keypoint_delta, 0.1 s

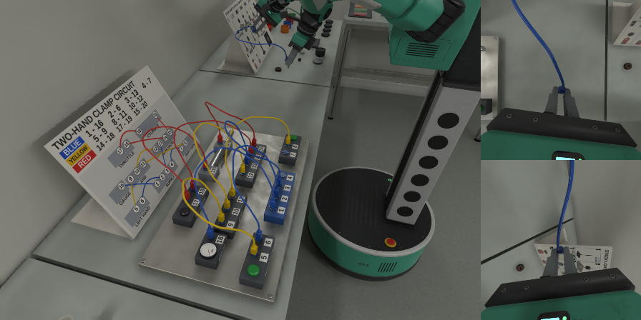R 59 450 1357, -54 78 32, -74 -62 25, 12. L 177 496 1142, -33 93 17, 43 -1 90, 12. Base. Camera 684, 0 65 76, 100 1 0

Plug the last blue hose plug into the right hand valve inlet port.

R511494500491496493511511493 L486488491483495492494494514 B500500500
